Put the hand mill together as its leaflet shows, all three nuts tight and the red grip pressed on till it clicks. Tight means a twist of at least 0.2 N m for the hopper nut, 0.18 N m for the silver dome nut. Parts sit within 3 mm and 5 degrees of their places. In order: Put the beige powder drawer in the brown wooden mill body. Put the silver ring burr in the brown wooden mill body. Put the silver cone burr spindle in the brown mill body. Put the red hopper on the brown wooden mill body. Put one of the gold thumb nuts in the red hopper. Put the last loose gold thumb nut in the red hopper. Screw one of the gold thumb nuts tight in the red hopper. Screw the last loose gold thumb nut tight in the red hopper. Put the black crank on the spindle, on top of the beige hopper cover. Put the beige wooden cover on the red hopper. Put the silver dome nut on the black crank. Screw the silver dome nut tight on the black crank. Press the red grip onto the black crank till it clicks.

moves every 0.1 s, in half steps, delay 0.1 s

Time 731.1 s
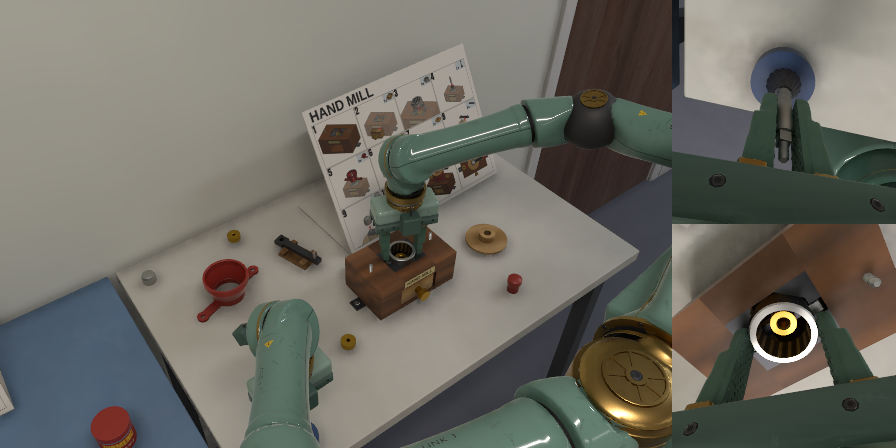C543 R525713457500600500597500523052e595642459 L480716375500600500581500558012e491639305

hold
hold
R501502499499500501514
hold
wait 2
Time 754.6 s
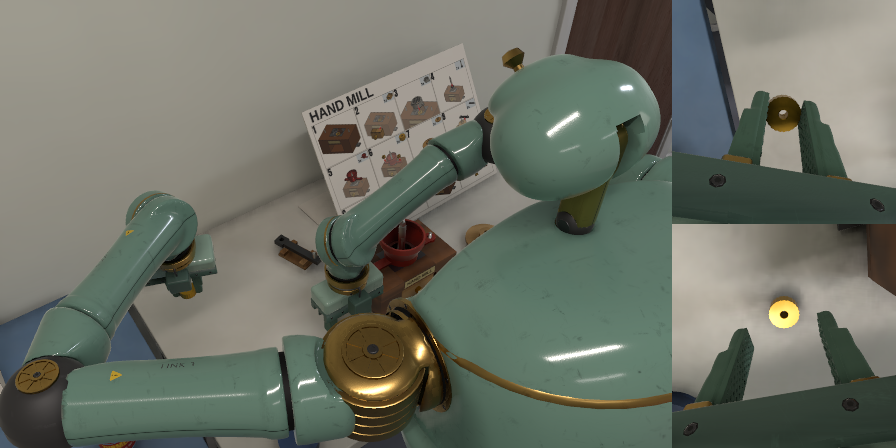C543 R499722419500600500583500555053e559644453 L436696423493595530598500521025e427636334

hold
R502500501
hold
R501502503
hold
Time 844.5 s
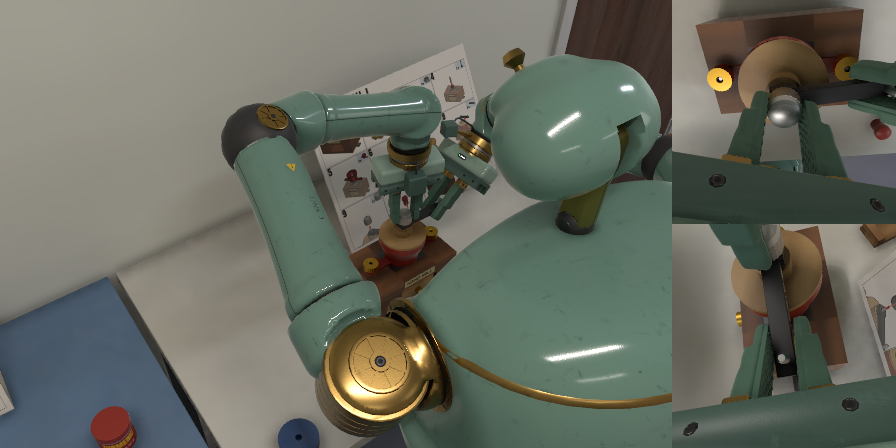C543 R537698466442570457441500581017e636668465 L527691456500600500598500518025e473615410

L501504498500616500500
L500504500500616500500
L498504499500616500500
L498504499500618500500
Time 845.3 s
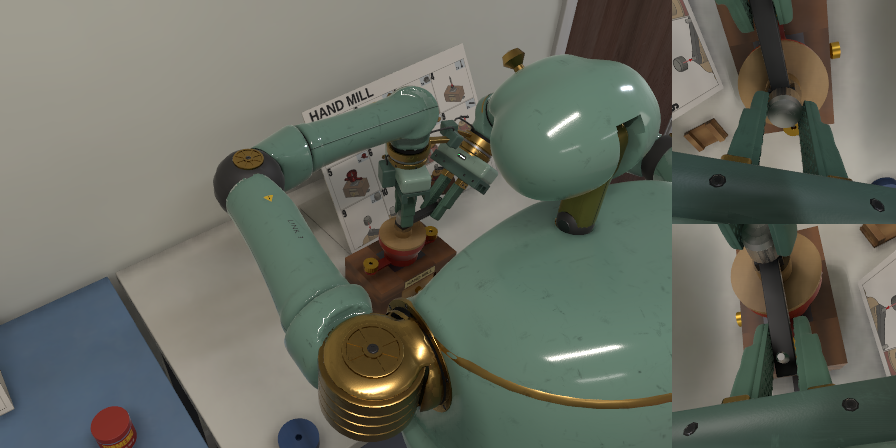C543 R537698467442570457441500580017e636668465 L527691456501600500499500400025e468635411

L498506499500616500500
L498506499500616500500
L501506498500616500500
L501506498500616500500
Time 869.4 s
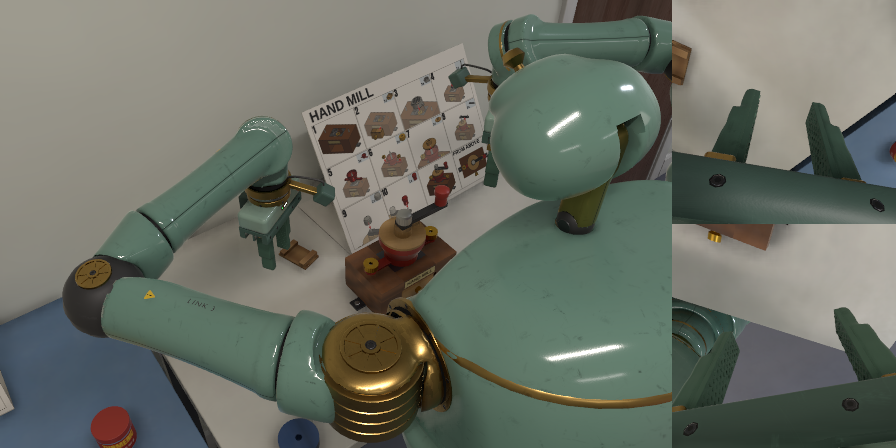C543 R561665459500600500538500593078e632622471 L473685429500600500459500409038e431637369

done
